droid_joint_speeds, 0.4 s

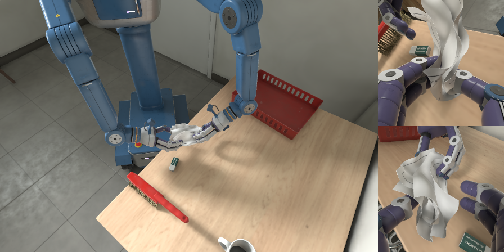R joints 83 -19 62 98 -63 -81, 509 154 85, -3 94 -35, 98 10 19, 48, tips 0 -34 145, 12 31 147, -12 31 147. L joints 90 29 77 67 -62 -115, 503 239 66, 19 -82 -54, -84 14 -52, 0, tips 0 11 143, 12 -6 145, -12 -6 145. Torso joints 689. Camera 997 153 799, -60 6 -80, 13 99 -2

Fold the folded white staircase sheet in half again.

[0.02, 0.01, 0.02, -0.01, -0.01, -0.01, 0.62, 0.000, 0.004, -0.001, 0.000, 0.000, 0.000, 0.000, 0.000, 0.000, 0.00, 0.00, 0.00, 0.00, 0.00, 0.00, 1.00, 0.000, -0.003, 0.000, 0.000, 0.000, 0.000, 0.000, 0.000, 0.000, 0.000]
